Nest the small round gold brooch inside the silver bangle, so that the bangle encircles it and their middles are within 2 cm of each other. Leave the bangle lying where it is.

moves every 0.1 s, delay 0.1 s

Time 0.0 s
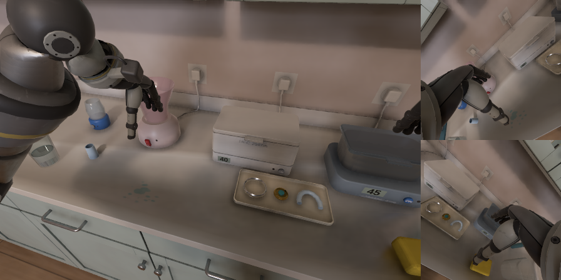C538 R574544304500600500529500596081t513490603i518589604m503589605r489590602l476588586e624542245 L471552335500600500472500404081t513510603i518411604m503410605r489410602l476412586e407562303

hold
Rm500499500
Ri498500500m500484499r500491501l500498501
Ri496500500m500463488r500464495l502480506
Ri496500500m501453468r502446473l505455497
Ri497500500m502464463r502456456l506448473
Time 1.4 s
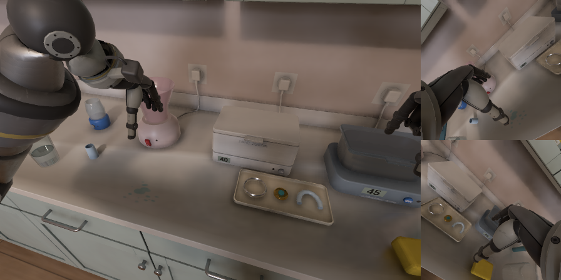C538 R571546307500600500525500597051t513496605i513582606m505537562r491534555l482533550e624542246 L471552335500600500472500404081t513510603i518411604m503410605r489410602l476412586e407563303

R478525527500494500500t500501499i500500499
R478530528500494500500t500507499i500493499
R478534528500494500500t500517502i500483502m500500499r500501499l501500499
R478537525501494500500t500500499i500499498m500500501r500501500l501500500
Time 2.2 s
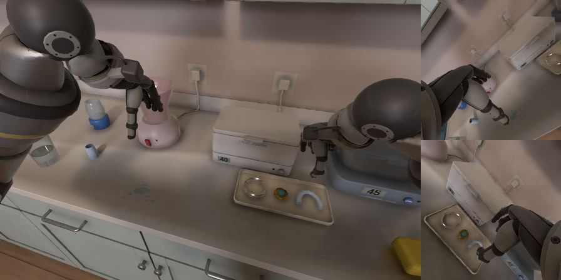C538 R554573328500600500508500600041t513502601i513575600m505537563r491534555l482533550e614553259 L471552335500600500472500404081t513510603i518411604m503410605r489410602l476412586e407562303

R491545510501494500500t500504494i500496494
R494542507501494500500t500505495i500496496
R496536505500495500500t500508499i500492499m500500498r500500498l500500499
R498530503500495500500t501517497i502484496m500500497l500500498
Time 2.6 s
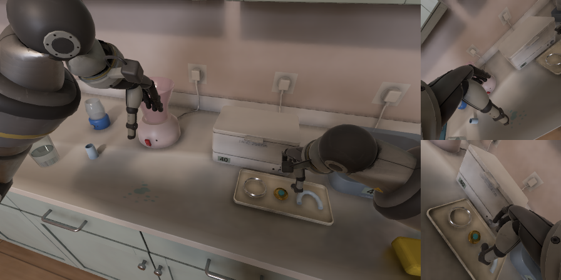C538 R549595333500600500498500600031t513509592i513569592m505537563r492534556l482533550e611562259 L471552335500600500472500404081t513510603i518411604m503410605r489410602l476412586e407562303

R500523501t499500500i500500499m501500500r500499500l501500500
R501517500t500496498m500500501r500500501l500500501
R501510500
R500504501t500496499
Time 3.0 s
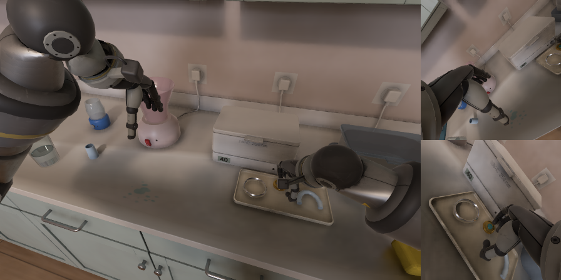C538 R549604333500600500494500600024t513514591i514565591m506537562r492533555l482533550e610566257 L471552335500600500472500404081t513510603i518411604m503410605r489410602l476412586e407562303

hold
hold
R501501501
R505506506
R508511511
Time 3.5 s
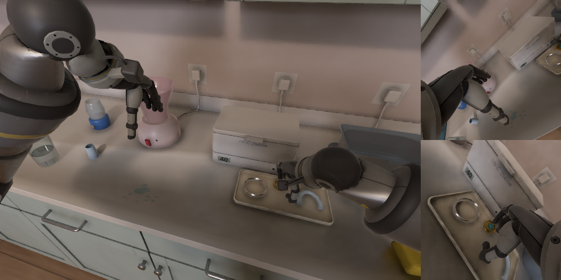C538 R550605334500600500494500600029t513510591i513568591m505537562r492534556l482533550e610567257 L471552335500600500472500404081t513510603i518411604m503410605r489410602l476412586e407562303

R506513509
R503512505
R501509502
R500505500
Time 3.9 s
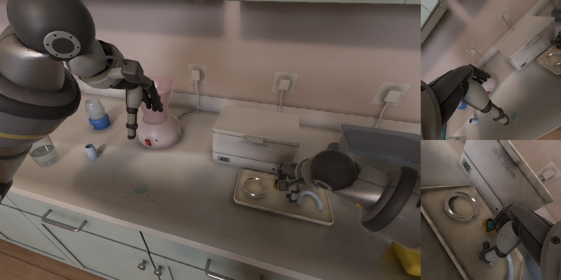C538 R552610338500600500494500600029t513510591i513568591m505537562r492534556l482533550e609568257 L471552335500600500472500404081t513510603i518411604m503410605r489410602l476412586e407562303

R499504496
R499503491
R498503487i500500501
R497503486
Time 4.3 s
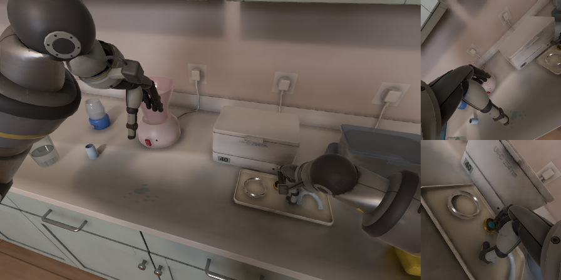C538 R552611336500600501494499600030t513510591i513569590m505537562r492534556l482533550e610569256 L471552335500600500472500404081t513510603i518411604m503410605r489410602l476412586e407563303

R497503487i500499502
R498502489
R499499494
R499495500i500498501
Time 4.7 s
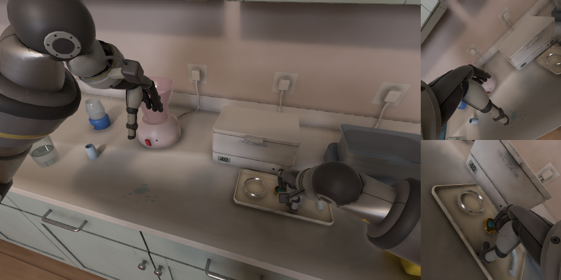C538 R551610332500600501494499600030t513510591i513570591m505537562r492534556l482533550e611569254 L471552335500600500472500404081t513510603i518411604m503410605r489410602l476412586e407563303

R498493510i500498501
R498493516i500499500
R499496512i500500499
hold
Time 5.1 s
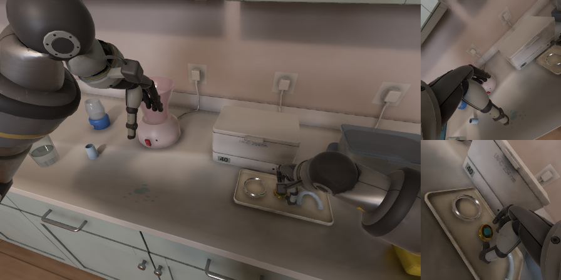C538 R550608335500600500494500600029t513510591i513567592m505537562r492534556l482533550e610568257 L471552335500600500472500404081t513510603i518411604m503410605r489410602l476412586e407562303

R500500500
hold
hold
R500503500
R500506500
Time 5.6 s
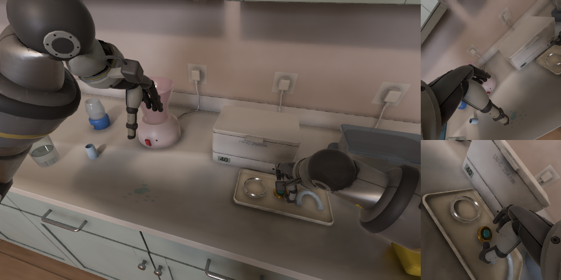C538 R550608336500600500494500600029t513510591i513568591m505537562r492534556l482533550e609568258 L471552335500600500472500404081t513510603i518411604m503410605r489410602l476412586e407562303

R500508500
R500509500
R500507500
R500505501
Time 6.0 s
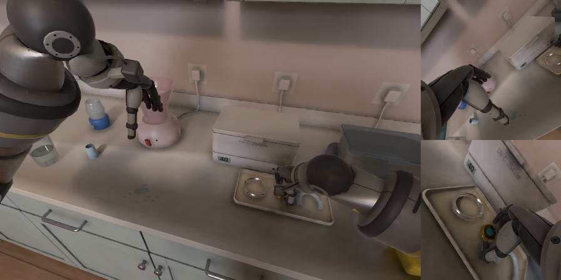C538 R550611336500600500494500600029t513510591i513568591m505537562r492534556l482533550e609569257 L471552335500600500472500404081t513510603i518411604m503410605r489410602l476412586e407562303

hold
R500501500
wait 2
Rt500502500i500498500
Rt501505500i501495500
hold
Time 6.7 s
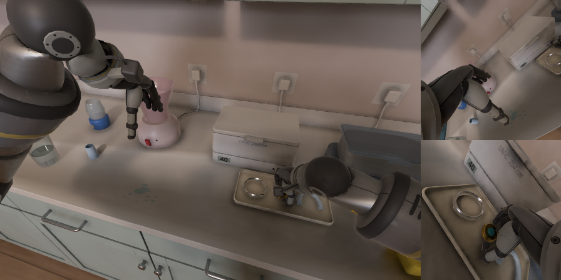C538 R550612336500600500494500600029t513511591i513567591m505537562r492534556l482533550e609569257 L471552335500600500472500404081t513510603i518411604m503410605r489410602l476412586e407562303

Rt501504500i501495500
Rt500503500i500495500
Ri500495500
Ri500495500
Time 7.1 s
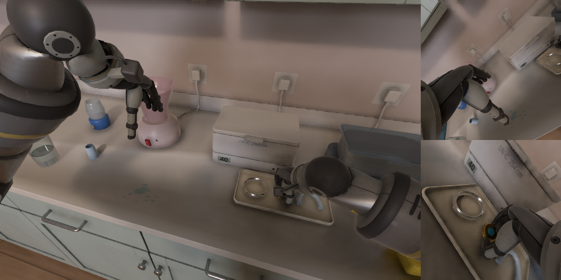C538 R550612336500600500494500600021t514516591i514561591m505537562r492534556l482533550e609569257 L471552335500600500472500404081t513510603i518411604m503410605r489410602l476412586e407562303

Rt500502500i500495500
Rt501504500i501495500
Rt501504500i501495500
Rt500501499i500498499
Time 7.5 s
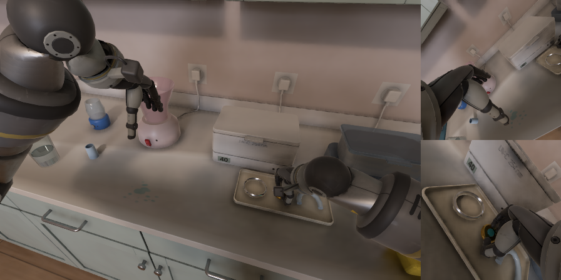C538 R550612336500600500494500600016t514518591i514556592m505537562r492534556l482533550e609569257 L471552335500600500472500404081t513510603i518411604m503410605r489410602l476412586e407562303

Rt500504498i501496497m500500498r500500498l501500498
Rm500500497
Rt500505499i501494498r500500497
Rm500500497l500500498
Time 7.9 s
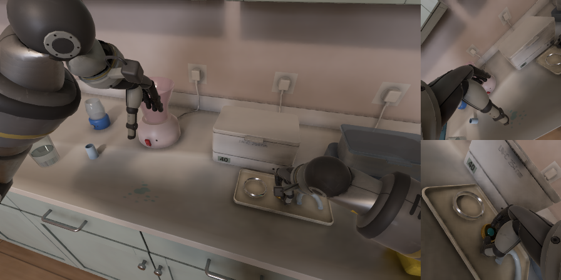C538 R550612336500600500494500600015t514520590i515557592m505537560r492534554l482533548e609569257 L471552335500600500472500404081t513510603i518411604m503410605r489410602l476412586e407563303

hold
Rm500500497r500500498l500500498
hold
hold
R499496500m500500498r500500498l501501498
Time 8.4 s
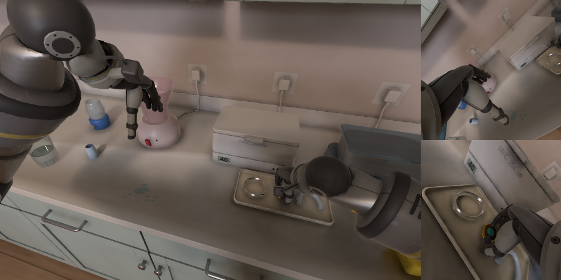C538 R550612336500600500494500600015t514520591i514557592m505537556r492534551l482533546e609569257 L471552335500600500472500404081t513510603i518411604m503410605r489410602l476412586e407563303

R498491500
R495484501
R489481503
R479483506r500501499l500501499
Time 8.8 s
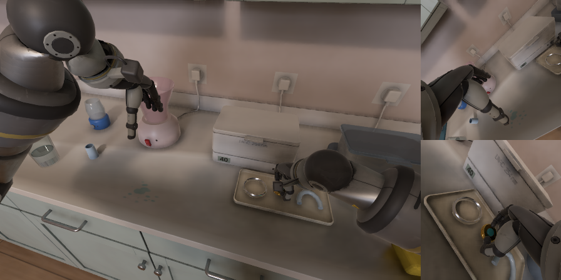C538 R548607336500600500494500600015t514520591i514557592m505537555r492534550l483534544e609568258 L471552335500600500472500404081t513510603i518411604m503410605r489410602l476412586e407562303

R472488507
R472495507
R476500505
R483505503r500501499
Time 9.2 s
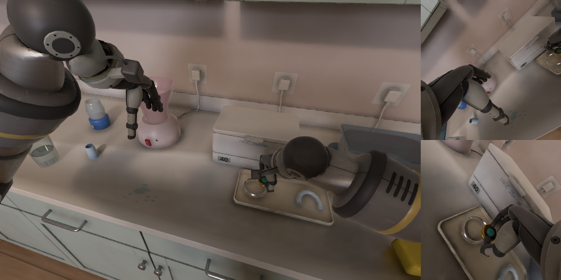C538 R538603339500600500494500600015t514520591i514557592m505537554r492535549l482535544e602567266 L471552335500600500472500404081t513510603i518411604m503410605r489410602l476412586e408562303

R489507502
R495506501
hold
hold
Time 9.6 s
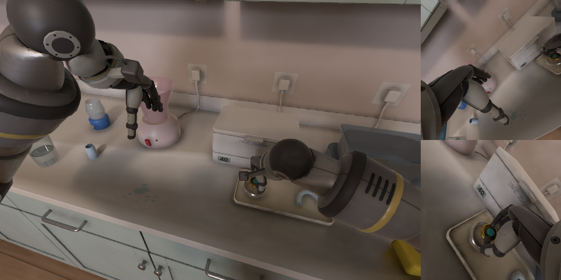C538 R533605340500600500494500600015t514520591i514557592m505537554r492535548l482535543e598569269 L471552335500600500472500404081t513510603i518411604m503410605r489410602l476412586e407562303

hold
R500505500
R500509501
R500509500
R500506500
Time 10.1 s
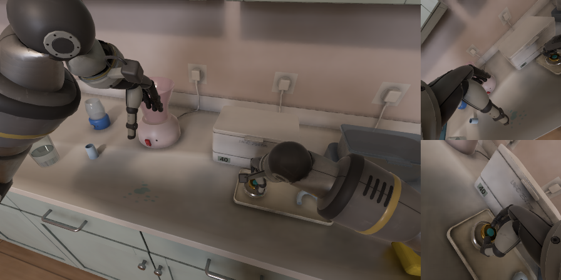C538 R533607340500600500494500600015t514520591i514557592m505537554r492535548l482535543e598570269 L471552335500600500472500404081t513510603i518411604m503410605r489410602l476412586e407562303

hold
R500501500
hold
hold
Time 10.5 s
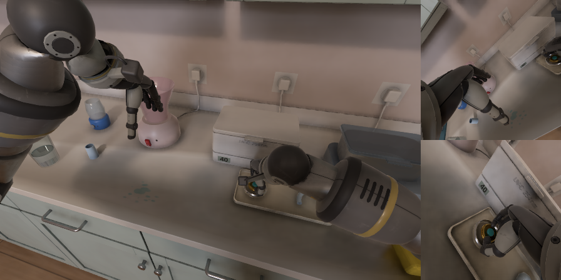C538 R533609340500600500494500600015t514520591i514557592m505537554r492535548l482535543e598570268 L471552335500600500472500404081t513510603i518411604m503410605r489410602l476412586e407562303

Rt499502499i500497499
Rt500500501i500499500
Rt500499500i500501500
hold
Rt500498500i500502500
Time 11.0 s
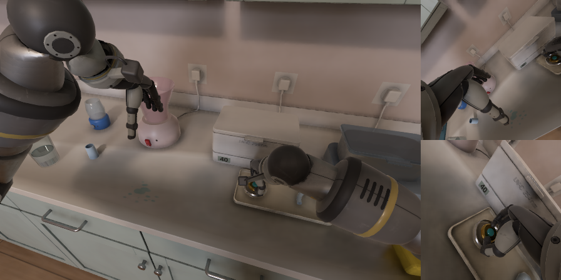C538 R533609340500600500494500600016t514519591i514558592m505537554r492535548l482535543e598570268 L471552335500600500472500404081t513510603i518411604m503410605r489410602l476412586e407563303

Rt500498500
Rt499494500i499505499
Rt499493499i499508499m500500504r500500501l500498502
Rt499496499i499506499m500500505r500499505l501498503
Rm500500505l500499504
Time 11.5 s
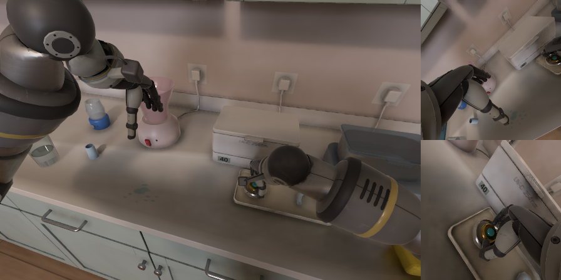C538 R533609340500600500494500600025t513513591i513564592m505537556r492535549l482534544e598571268 L471552335500600500472500404081t513510603i518411604m503410605r489410602l476412586e407562303

R500498500m500500504l500500503
R500495500t500501500m500500503r499500502l500499502
R501489499r500500502l500499502
R502483497r500500502e503496500
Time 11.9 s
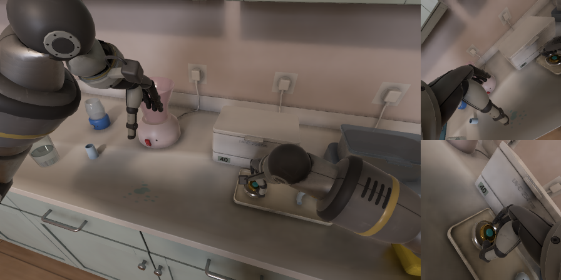C538 R533607340500600500494500600026t513513590i513566591m505537561r492534553l482533548e598570268 L471552335500600500472500404081t513510603i518411604m503410605r489410602l476412586e407562303

R503478493t500496501i500504500
R505474487l500501501
R508471481r500499501
R511473476t499496503i499504504
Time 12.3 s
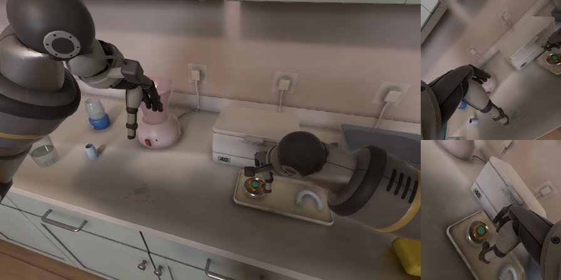C538 R534599337500600500494500600030t513510591i513568591m505537562r492534555l482532549e601567268 L471552335500600500472500404081t513510603i518411604m503410605r489410602l476412586e407562303

R512477474t500498501i500502502
R511482475t500495505i500504505
R509487479t500497503i500502503
R507490483t500494506i500505506
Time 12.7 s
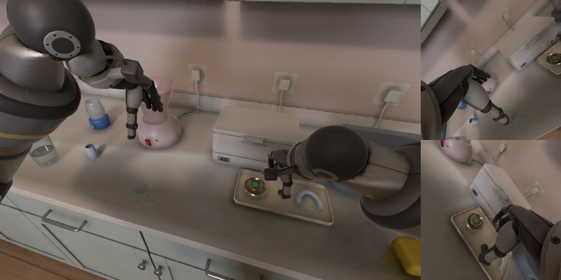C538 R540588325500600500494500600037t513506595i513573596m505537562r492533556l482533550e608562263 L471552335500600500472500404081t513510603i518411604m503410605r489410602l476412586e407563303

R505494488t500493508i500507508
Rt502491508i500507508
Rt502490504i500507504
Rt499492500i500508500
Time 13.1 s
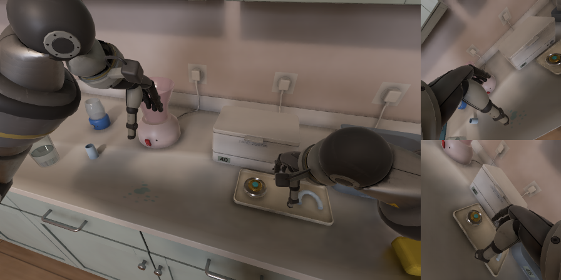C538 R541586321500600500494500600049t513498603i512582604m505537562r492533556l482533550e611561260 L471552335500600500472500404081t513510603i518411604m503410605r489410602l476412586e407563303

hold
hold
hold
hold
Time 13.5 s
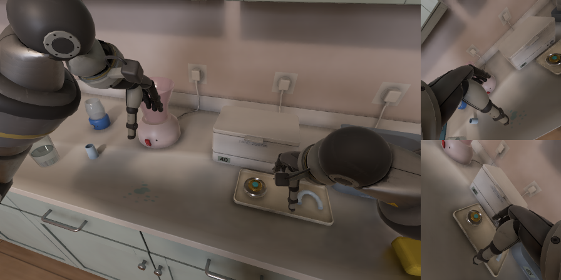C538 R541586321500600500494500600060t512490603i512588604m505537562r492533556l482533550e611561260 L471552335500600500472500404081t513510603i518411604m503410605r489410602l476412586e407562303

hold
hold
hold
hold
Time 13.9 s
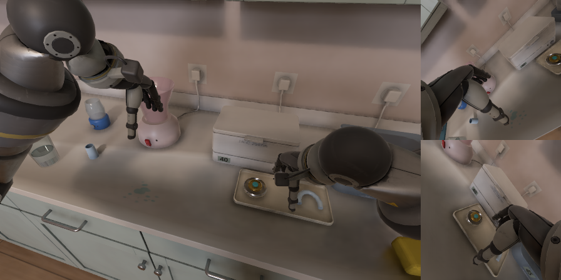C538 R541586321500600500494500600060t512490603i512588604m505537562r492533556l482533550e611561260 L471552335500600500472500404081t513510603i518411604m503410605r489410602l476412586e407562303

hold
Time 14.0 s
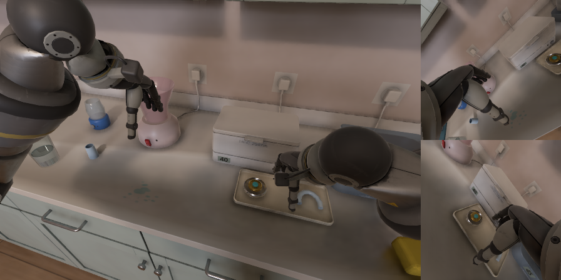C538 R541586321500600500494500600060t512490603i512588604m505537562r492533556l482533550e611561260 L471552335500600500472500404081t513510603i518411604m503410605r489410602l476412586e407562303

hold
hold
hold
hold
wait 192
done
